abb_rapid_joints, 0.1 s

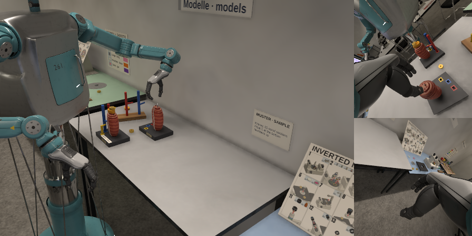R joints -17 59 -5 121 31 -53 36, 367 -370 176, 1 0 -100, 100 0 1, 65, tips 15 7 125, 21 87 126, 4 87 125. L joints 42 52 -42 78 96 -103 -109, 379 352 218, 0 0 -100, 59 81 0, 42, tips 15 -18 125, 21 -76 126, 4 -76 126. Torso joints 488. Base. Camera 851 -1048 750, -22 89 -41, 97 25 0
T_ROB_R: MoveAbsJ [-17.0,58.6,-4.6,120.8,30.5,-53.1,36.0], vmax, fine, tool0;
T_ROB_R: g_MoveTo 65.5;
T_ROB_R: Set_thumb [15.1,6.7,124.8];
T_ROB_R: Set_index [21.0,87.2,125.6];
T_ROB_R: Set_middle [4.2,87.2,125.3];
T_ROB_L: MoveAbsJ [42.1,52.3,-41.7,77.8,96.5,-102.8,-109.2], vmax, fine, tool0;
T_ROB_L: g_MoveTo 42.4;
T_ROB_L: Set_thumb [14.8,-18.4,124.8];
T_ROB_L: Set_index [21.4,-75.6,125.7];
T_ROB_L: Set_middle [4.4,-75.9,125.8];
Set_torso [487.9];
Set_base [0.0,0.0,0.0];

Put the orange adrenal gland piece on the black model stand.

T_ROB_R: g_MoveTo 65.4;
T_ROB_R: Set_thumb [15.2,7.3,124.8];
T_ROB_R: Set_index [21.0,86.5,125.7];
T_ROB_R: Set_middle [4.1,87.0,125.3];
T_ROB_L: MoveAbsJ [37.9,56.3,-38.8,81.1,99.0,-98.4,-104.3], vmax, fine, tool0;
T_ROB_L: g_MoveTo 43.4;
T_ROB_L: Set_thumb [14.8,-17.4,124.8];
T_ROB_L: Set_index [21.3,-75.7,125.6];
T_ROB_L: Set_middle [4.4,-76.0,125.8];
